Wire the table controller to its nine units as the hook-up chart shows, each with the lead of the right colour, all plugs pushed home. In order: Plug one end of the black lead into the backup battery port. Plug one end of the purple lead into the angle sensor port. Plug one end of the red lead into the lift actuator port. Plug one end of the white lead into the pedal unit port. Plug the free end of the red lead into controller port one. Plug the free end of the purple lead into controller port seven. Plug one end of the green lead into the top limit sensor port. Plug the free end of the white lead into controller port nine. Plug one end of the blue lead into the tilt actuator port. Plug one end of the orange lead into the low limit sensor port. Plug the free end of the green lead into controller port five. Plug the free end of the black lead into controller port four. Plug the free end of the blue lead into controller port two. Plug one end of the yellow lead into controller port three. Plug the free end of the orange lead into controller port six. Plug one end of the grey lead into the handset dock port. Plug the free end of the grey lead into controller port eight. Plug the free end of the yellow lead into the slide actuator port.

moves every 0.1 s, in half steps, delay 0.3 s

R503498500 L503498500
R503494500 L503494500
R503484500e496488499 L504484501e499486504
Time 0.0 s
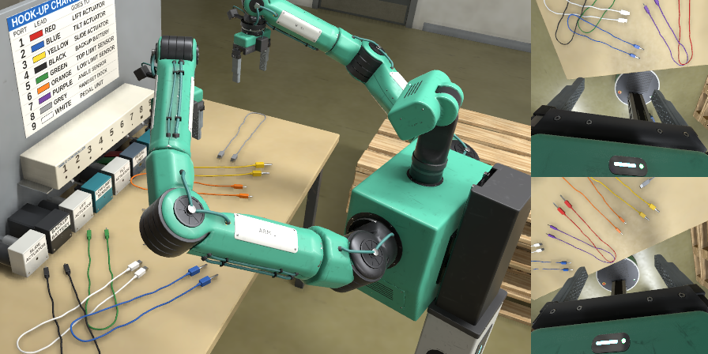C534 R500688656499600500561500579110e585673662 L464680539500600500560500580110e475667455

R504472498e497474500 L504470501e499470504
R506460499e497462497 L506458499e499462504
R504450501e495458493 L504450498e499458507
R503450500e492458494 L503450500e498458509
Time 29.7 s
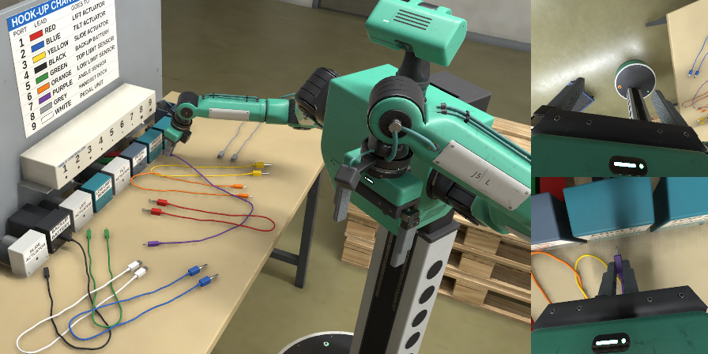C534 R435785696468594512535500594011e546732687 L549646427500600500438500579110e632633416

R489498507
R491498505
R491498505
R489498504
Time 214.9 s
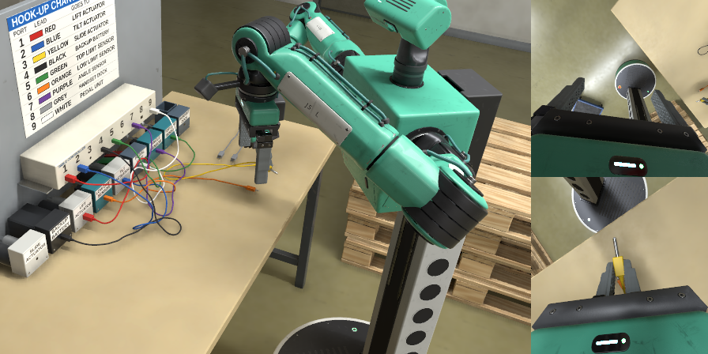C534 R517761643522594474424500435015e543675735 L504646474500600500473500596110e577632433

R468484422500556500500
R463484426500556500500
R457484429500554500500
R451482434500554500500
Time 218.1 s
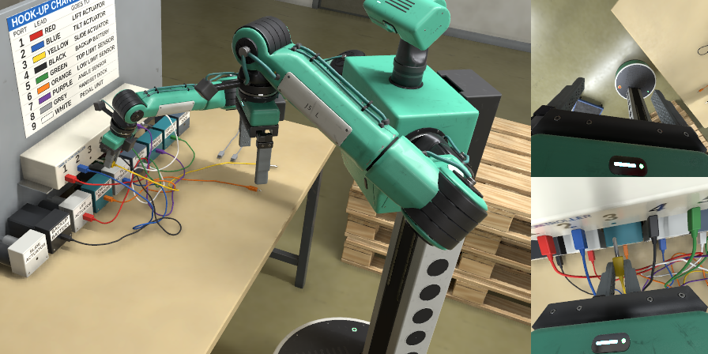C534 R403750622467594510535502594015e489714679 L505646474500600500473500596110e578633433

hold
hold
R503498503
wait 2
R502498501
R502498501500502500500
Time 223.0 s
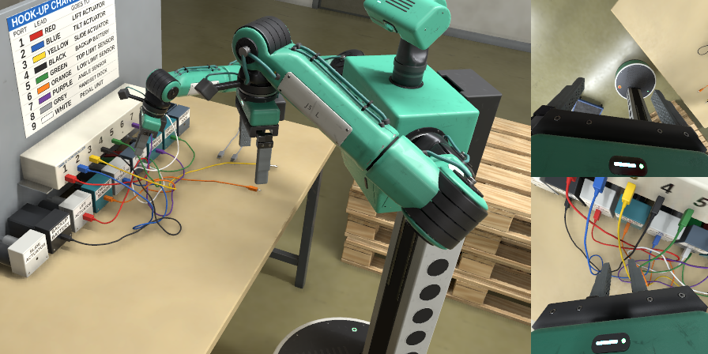C534 R426739625466594491475501597028e501709701 L505646474500600500473500596110e578632433

R572520528500442500500
R571522530498442499500
R572524533500442500500
R570524531500442500500
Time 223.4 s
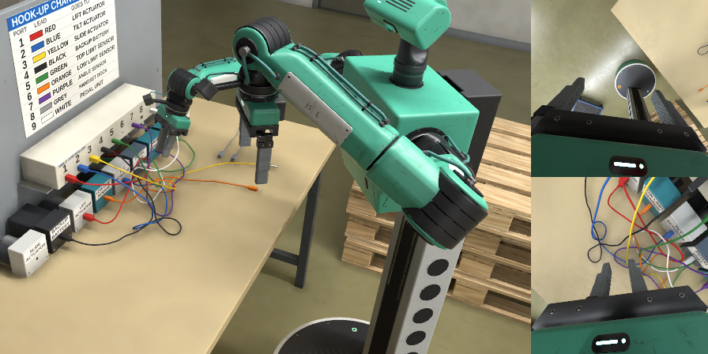C534 R442742629473594477435500576028e513704715 L505646474500600500473500596110e578633433

R570524531500442500500
R567524532500442500500
R567524532500442500500
R569524533500442500500
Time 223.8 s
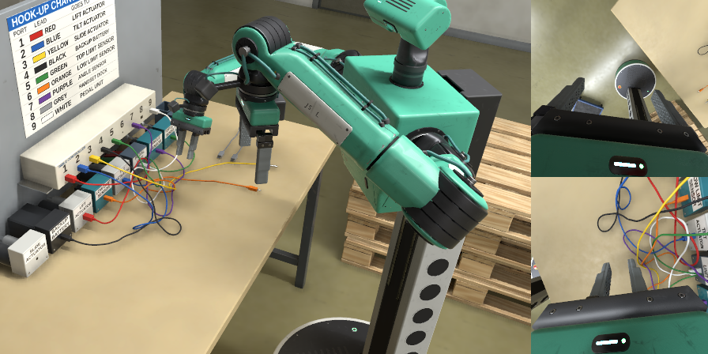C534 R458748636486594468409500541028e525696725 L505646474500600500473500596110e578633433

R569524533500442500500
R566526533500442500500
R564530532501442498500
R564534532501442498500
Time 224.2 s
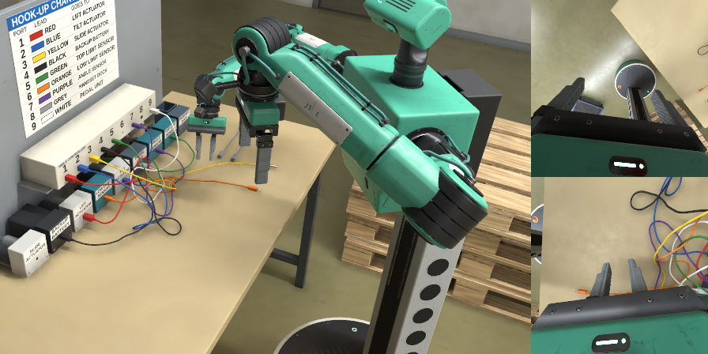C534 R472754643500594465400499497028e534688731 L505646474500600500473500596110e578633433

R562538532500442500500
R560540534500442500500
R559542532500442500500
R554544531500442500500
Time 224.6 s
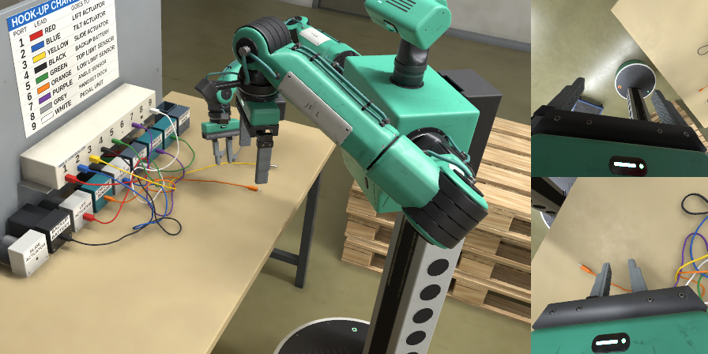C534 R487761650516594469411500454028e538683733 L505646474500600500473500596110e577633433

R553548530500444500500
R553550530500446500500
R545544527500458500500
R532532521500476500500
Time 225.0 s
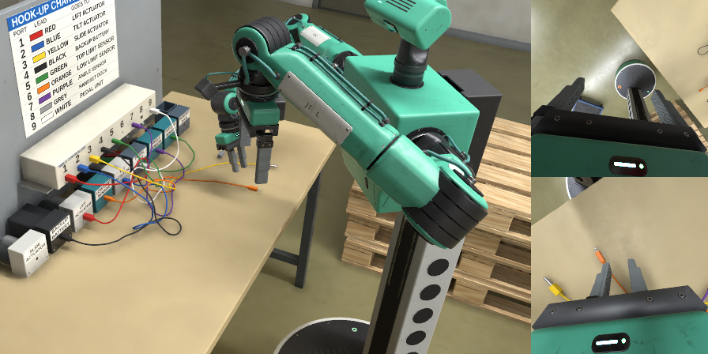C534 R499771657527594479440500420028e540682734 L505646474500600500473500596110e577633433

R521520512500488500500
hold
hold
hold
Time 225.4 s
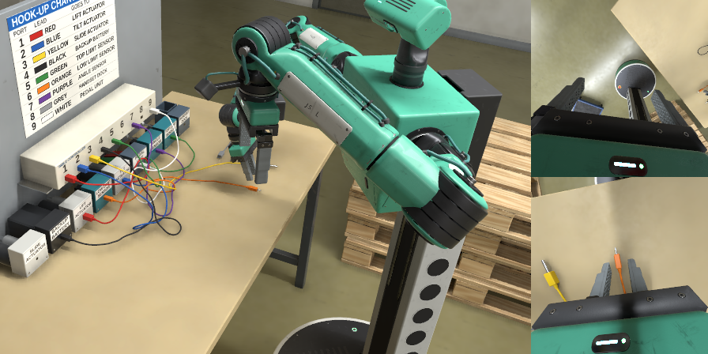C534 R508781663533594488467499405028e540684734 L505646474500600500473500596110e577633433

hold
R500512500
R500528500502502501500
R500538500
R500540500500502500500
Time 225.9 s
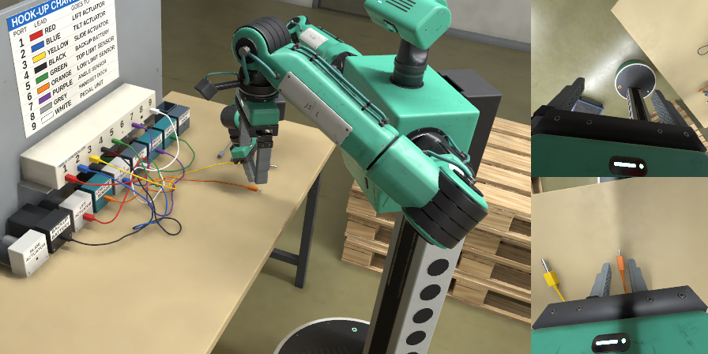C534 R509782663533594489469499405028e540685734 L505646474500600500473500596110e577633433

R500530500
R503518500
R503508500
hold
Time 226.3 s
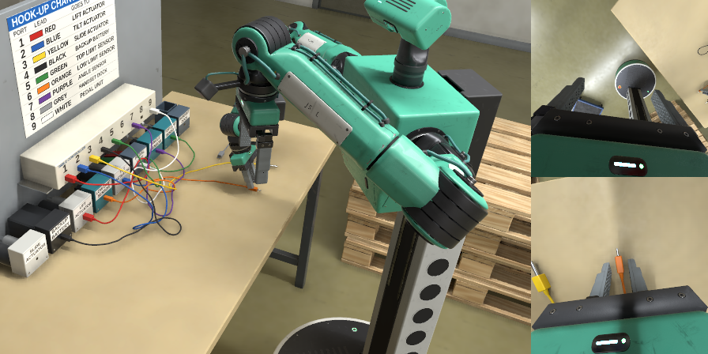C534 R509791663533594489468500405028e539690733 L504646474500600500473500596110e577633433

hold
R502498501500500500472
hold
hold
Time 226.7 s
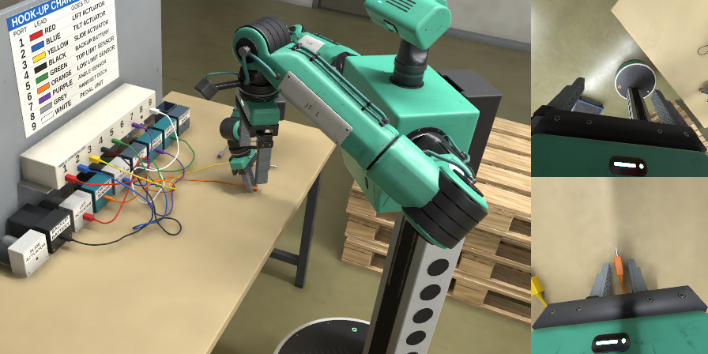C534 R509793663533594489468500405028e539691732 L505646474500600500473500596110e577633433

hold
R501488498
R501470498
R503454500
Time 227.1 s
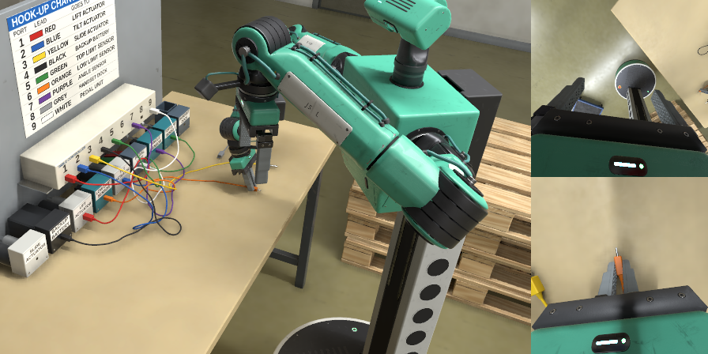C534 R509793664533594489468500405011e539691732 L505646474500600500473500596110e577633433

R503446500
R501456498
R501478498
hold
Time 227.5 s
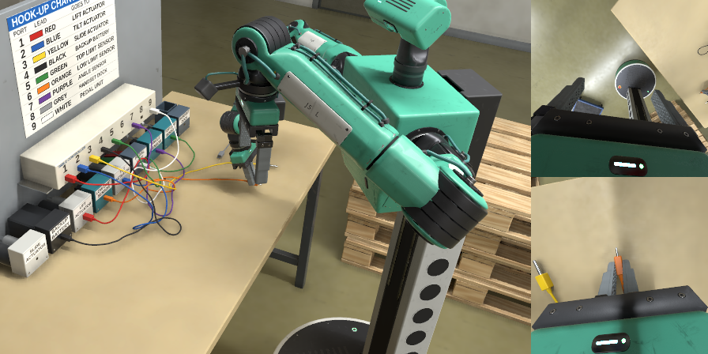C534 R509784663532594489468500405011e540685734 L505646474500600500473500596110e577633433

hold
hold
hold
R496482489499510502500
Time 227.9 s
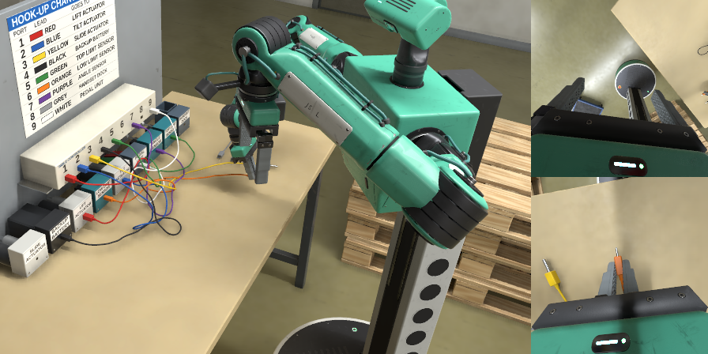C534 R509781663533594489468500405011e540684734 L504646474500600500473500596110e577633433

R489464478499524502500
R486454473500538500500
R483450470500548500500
R480450471500554500500
R479454472500556500500
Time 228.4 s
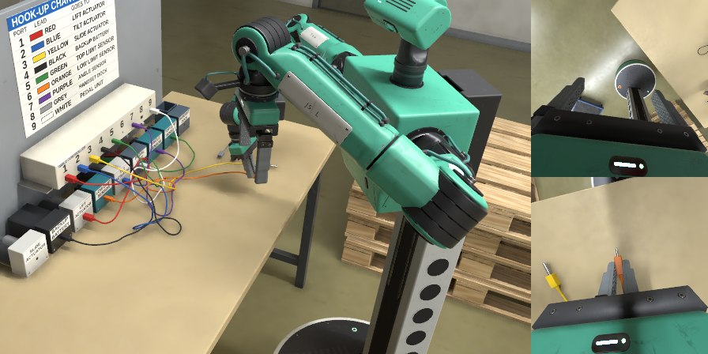C534 R507778661531594485460499409011e541682734 L505646475500600500473500596110e577632433

R473454476500556500500
R469456478500556500500
R464460481500558500500
R459464484500558500500
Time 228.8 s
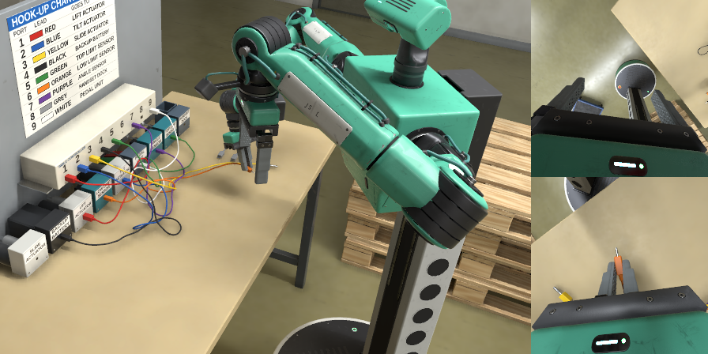C534 R503767655523594475427499432011e543676735 L505646474500600500473500596110e577633433

R456466487499556502500
R454470490499556502500
R451472494500558500500
R450474495500556500500
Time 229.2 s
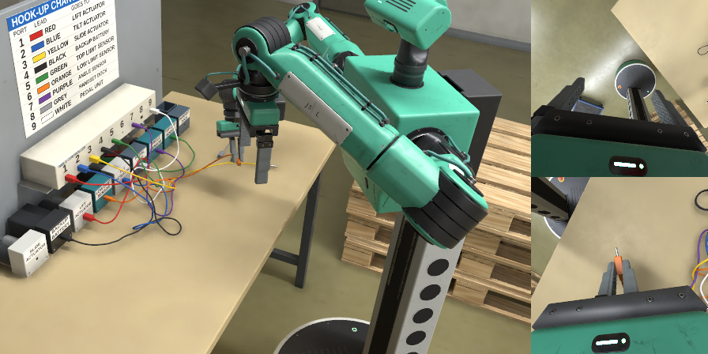C534 R493757650508594467403500475011e544672736 L505646474500600500473500596110e577633433

R447476495500556500500
R448476497500558500500
R447478498499558502500
R448480501499556502500
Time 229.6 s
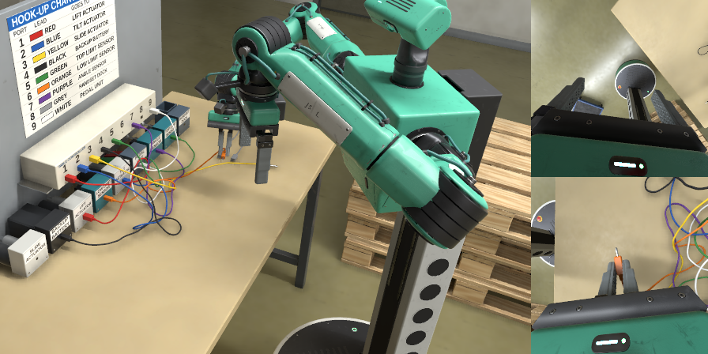C534 R482751649493594466402500518011e543674735 L505646474500600500473500596110e577633433

R446482503500556500500
R446484503500558500500
R445488504500558500500e466536485
R445490507502558501500e462540480
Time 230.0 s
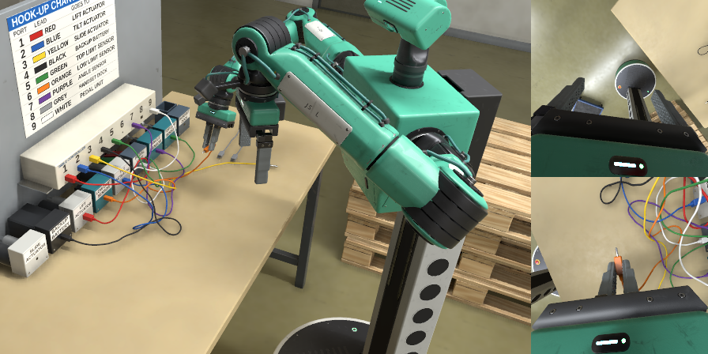C534 R471747649481593470416500554011e541677735 L505646474500600500473500596110e577633433

R446490510502558501500e464546478
R449496512500558500500e464542478
R446498513499556502500e460544473
R447498514502556501500e457546467
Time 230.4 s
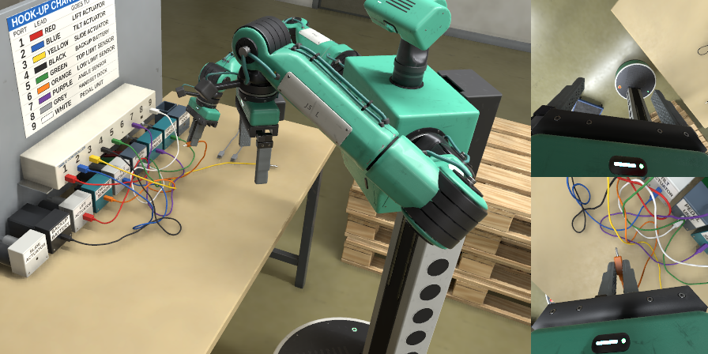C534 R458745650470593481447500585011e534685732 L504646474500600500473500596110e577632433

R448502517502556501500
R445502517500556500500
R437504521500556500500
R429506524502550501500
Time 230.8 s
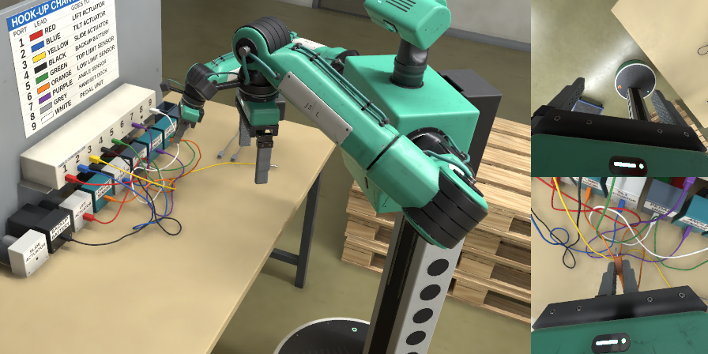C534 R446745653465594496489500599011e526695726 L505646474500600500473500596110e578632433

R420512528502532501500
R418514528500514503500
R436512525
R459510518
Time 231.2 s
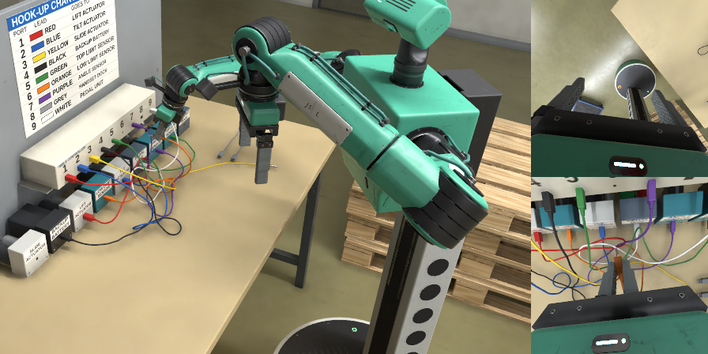C534 R431746658466594510530501595011e516703717 L505646474500600500473500596110e578632433

R476506511
R485502506
R493498502500500500500
hold
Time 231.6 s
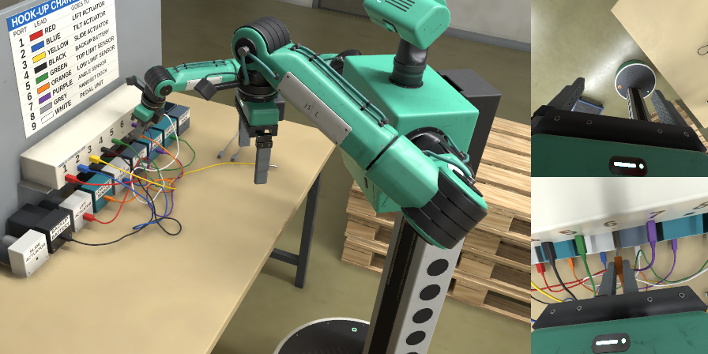C534 R416749663467593512537501593011e510707711 L504646474500600500473500596110e578632433

hold
hold
R496500505
R490502510497500500500
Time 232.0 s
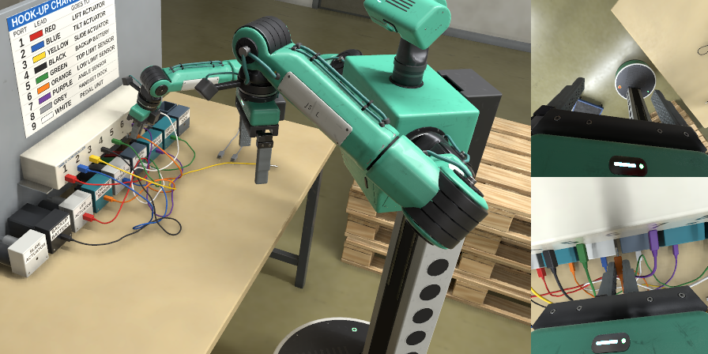C534 R414750664467593512536501593011e509707710 L505646474500600500473500596110e578632433

R489500507
R491498505
R490498502
R490498502
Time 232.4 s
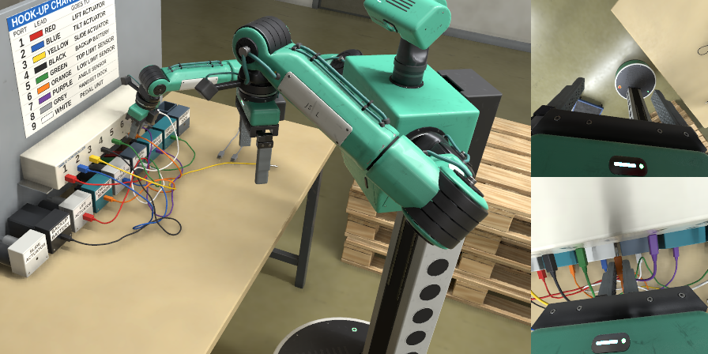C534 R412750665467594511536502593011e509707710 L505646474500600500473500596110e578632433

R491496505
R486496507
R484498507
R485498509
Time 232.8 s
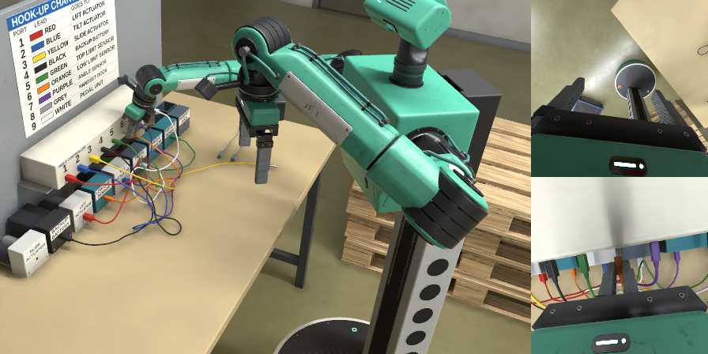C534 R410750666467594511536502593011e508708708 L505646474500600500473500596110e578632433

R486498507
R486498507
hold
R493498505
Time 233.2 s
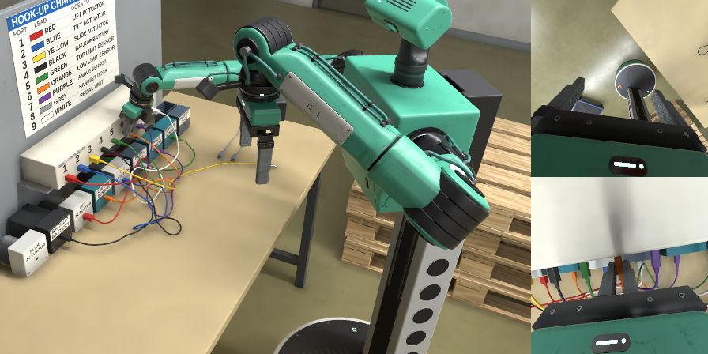C534 R408750667468594511536502593011e507708707 L505646474500600500473500596110e578632433

R500498503
R504498501e502492507
R506498499e500496503
Re498500499
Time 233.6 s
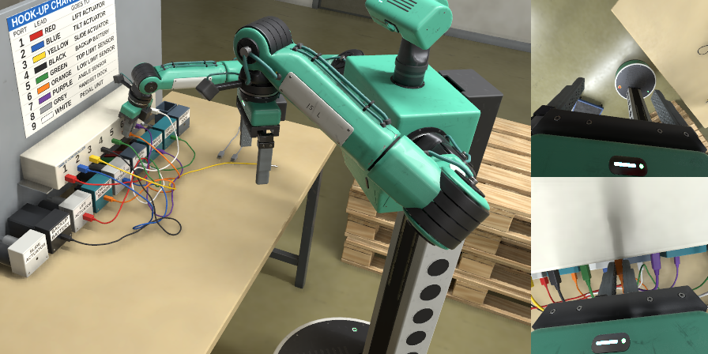C534 R407750667467594511536502593011e506708707 L505646474500600500473500596110e578632433

hold
hold
R506498499500500500515
R506498499500500500513
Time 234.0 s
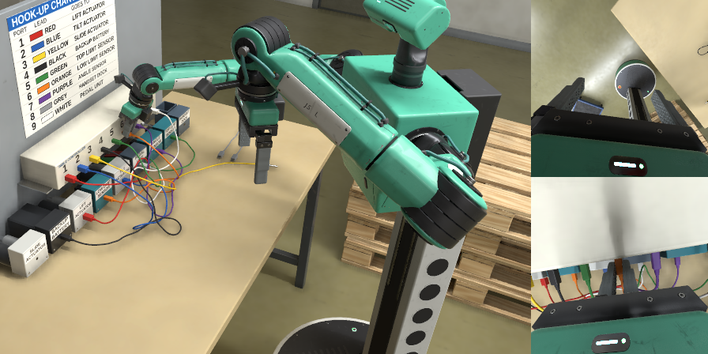C534 R407750667466593511536502593011e507707708 L504646474500600500473500596110e578632433

hold
hold
R503494500
R510478498
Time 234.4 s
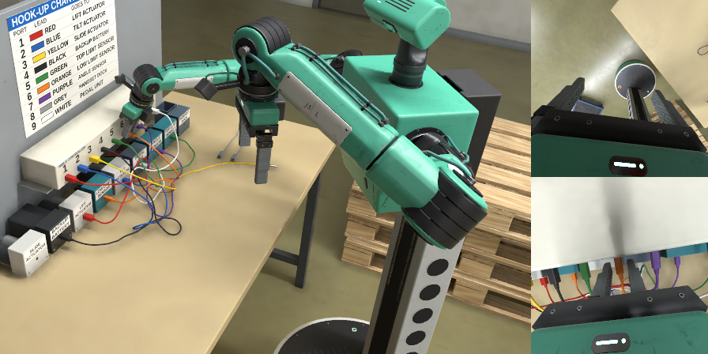C534 R408750667466593511536502593024e507707708 L505646474500600500473500596110e578632433

R521460494
R543448491500496500500
R567448490500490500500
R585464494500478500500
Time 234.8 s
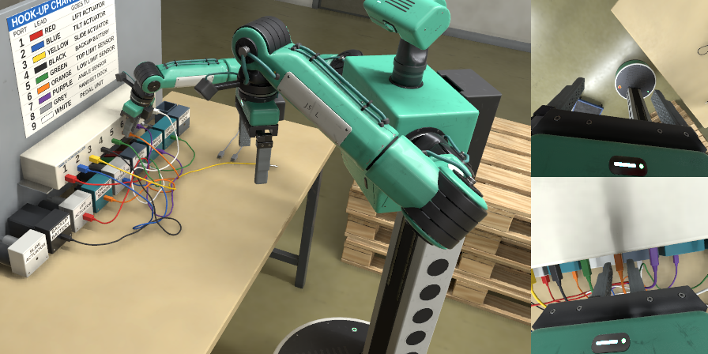C534 R409747666466593511536502593024e507706708 L504646474500600500473500596110e578632433

R597486499501464498508
R600498504500456497500
R598504513498452499500
R595514526500452500500
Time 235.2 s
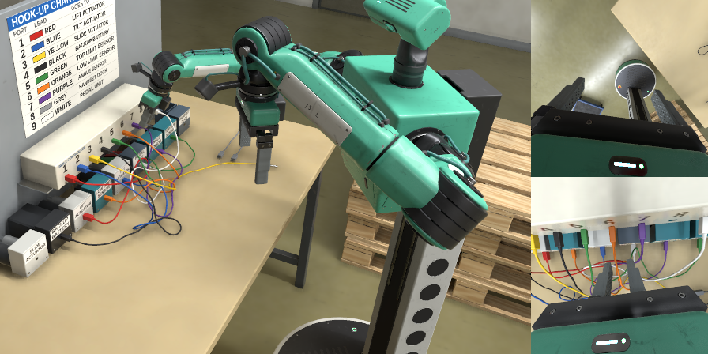C534 R424739665464593507524502597025e514701717 L505646474500600500473500596110e578632433

R591522538501452498500
R580528550500452497500
R573532559498452499500
R565536566500452500500
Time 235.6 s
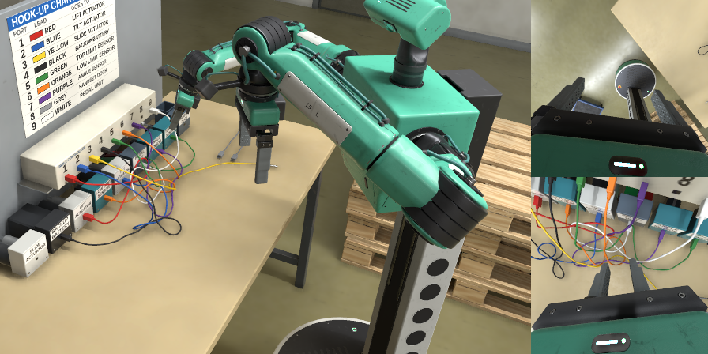C534 R445741669464593495489501599032e533687731 L505646475500600500473500596110e578633433

R562538569500452500500e550426505
R561538568500454500500
R558538568500454500500
R556546567500452500500
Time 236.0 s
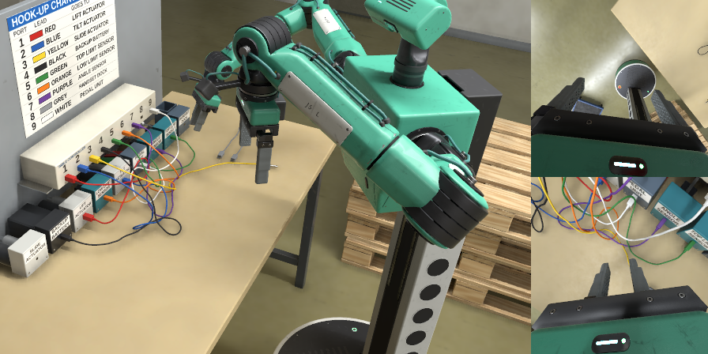C534 R460749682469594483453500588032e549663736 L505646474500600500473500596110e577632433

R551552567502452501500
R542560563503452500500
R534568559501452498500
R524574550500454500500
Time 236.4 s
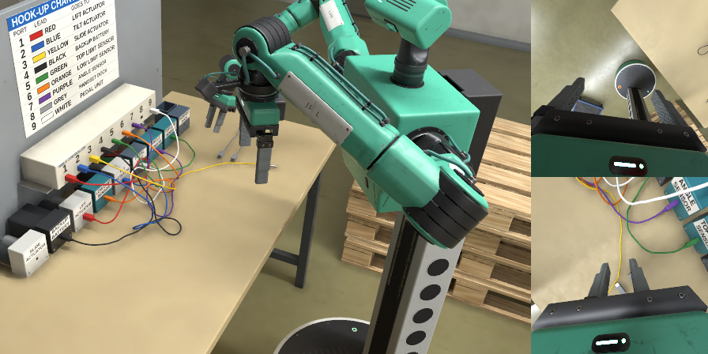C534 R474761699477593472422500563032e558653736 L505646474500600500473500596110e577632433

R516572544502460501500
R512554530502474501500
R508534519502488501500
R504514508
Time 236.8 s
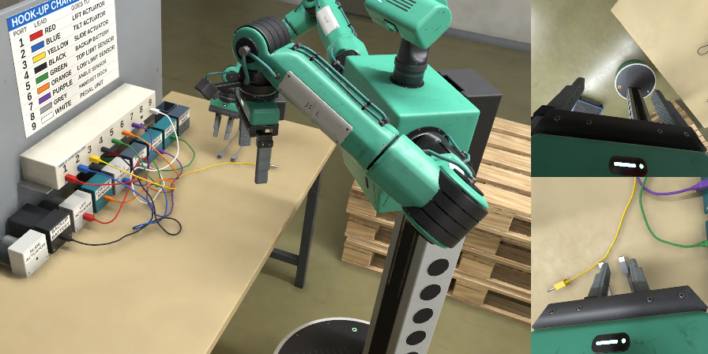C534 R479775709487593467407500537032e555660737 L504646475500600500473500596110e577632433

hold
hold
R503498500
R501500498
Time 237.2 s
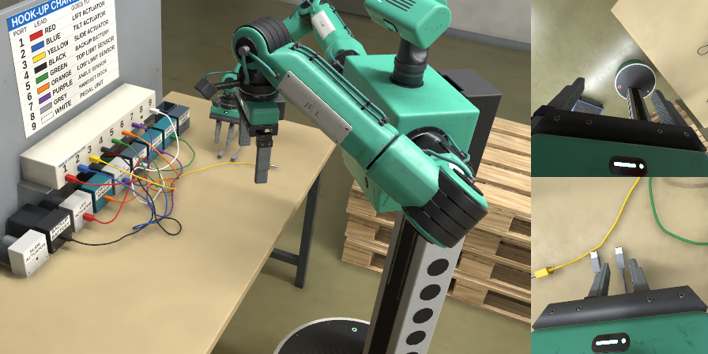C534 R480782713489594466404499529032e552665737 L504646475500600500473500596110e577632433

R501512496
R499526494
R499536494500502500500
R501540496
R503532497
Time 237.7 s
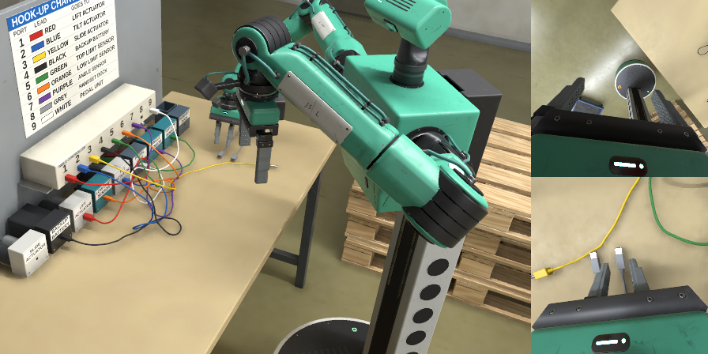C534 R479783713489594467404499529032e551666737 L505646475500600500473500596110e577632433

R503518500
R503506500
hold
hold
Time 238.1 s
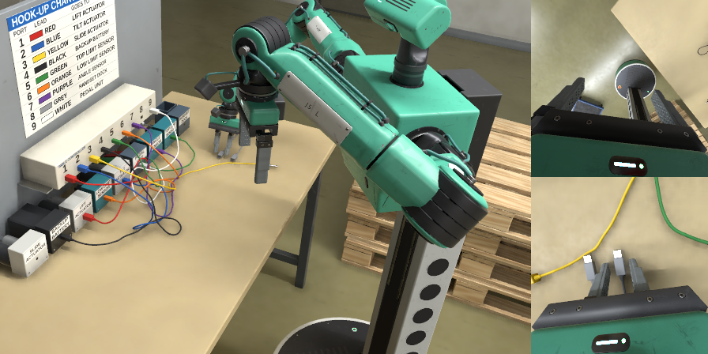C534 R479791712489594467404499529032e548671737 L504646475500600500473500596110e577632433

R501498498500500500468
hold
hold
hold
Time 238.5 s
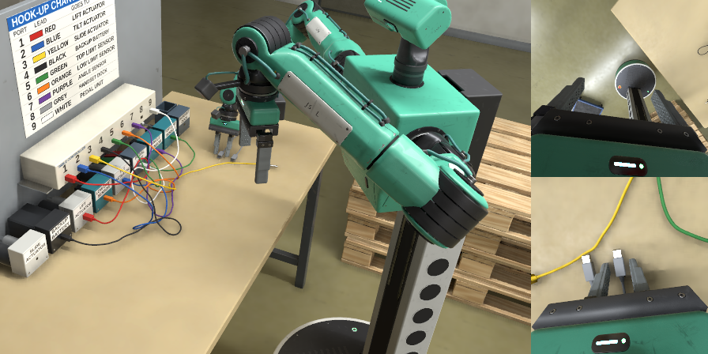C534 R479793712489594467404499529032e547672737 L505646475500600500473500596110e577632433

R503494500
R503478500
R501460498
R501448498
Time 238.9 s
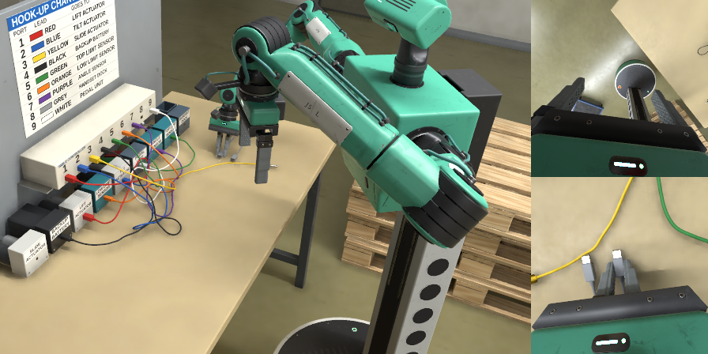C534 R479793712489594467404499529015e547672737 L504646475500600500473500596110e577632433

R501446498
R503466497
R503488500
hold
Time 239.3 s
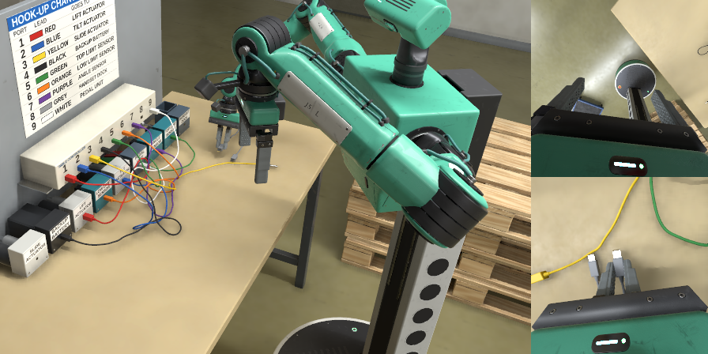C534 R479783712489594467404499529015e551665737 L505646475500600500473500596110e577632433

hold
hold
hold
R503498497
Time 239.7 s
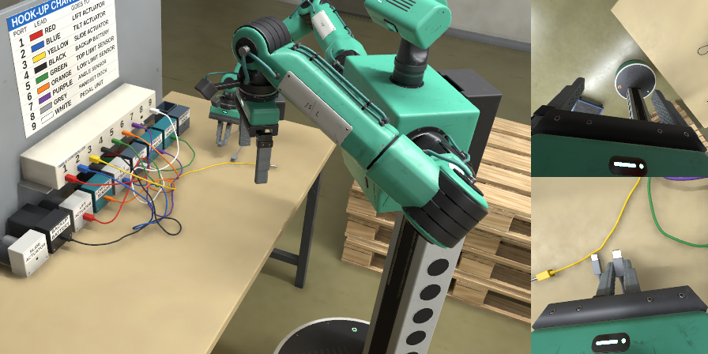C534 R479781712489594467404499529015e552665737 L504646475500600500473500596110e577632433

hold
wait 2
R501494511500512500500
R498492524500526500500
R496492533500538500500
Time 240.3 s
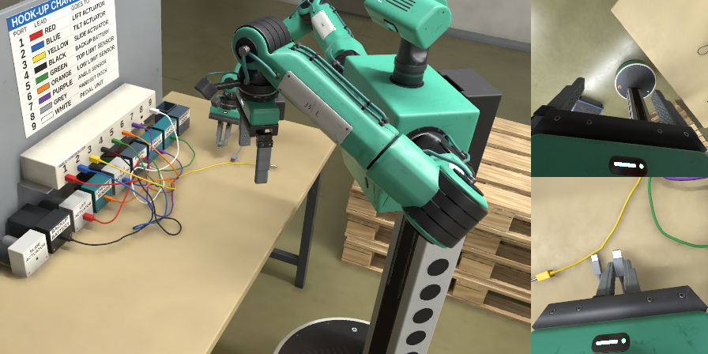C534 R479781712489594467404499529015e552665737 L504646475500600500473500596110e577632433

R495494537500546500500
R494494539500548503500
R492494538500548503500
R489496535499548502500
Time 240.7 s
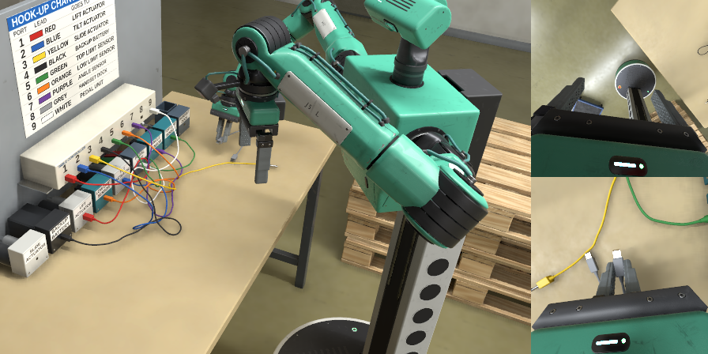C534 R478780717482594469413500550015e553663737 L505646475500600500473500596110e577632433

R487498535499550502500
R482498534502550501500
R482500532502548501500
R482504529500548503500
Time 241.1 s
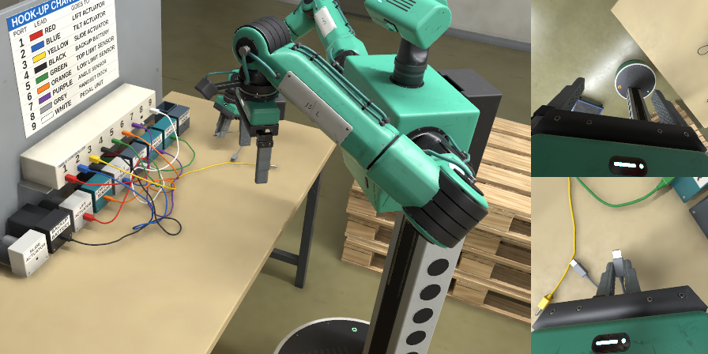C534 R476780726471593477438500579015e554660737 L505646475500600500473500596110e577632433

R478504526500548503500
R476504527500550500500
R474506528500550500500
R474506525500550503500
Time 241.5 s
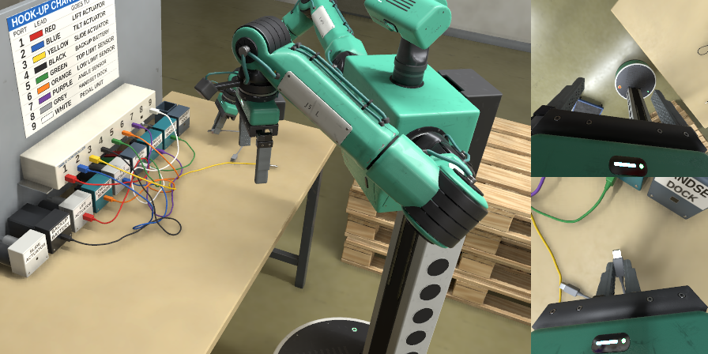C534 R470781734463593492476499597015e551659736 L504646475500600500473500596110e577632433

R473504524500550503500
R468504523502548501500
R463506524502544501500
R461506520500530503500
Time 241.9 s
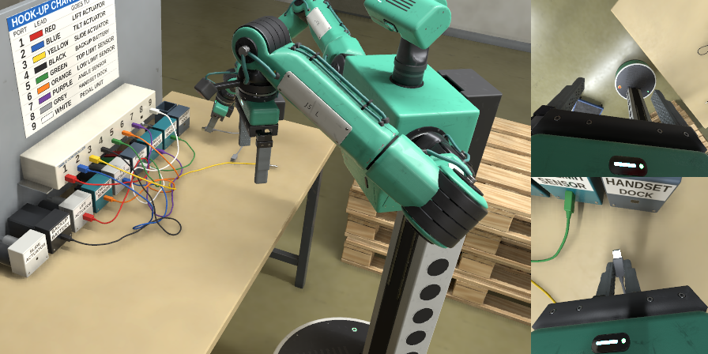C534 R465783739462593504509500600015e547661735 L504646475500600500473500596110e577632433

R465504515499514502500
R474502510500504500500
R483498505
R494498501
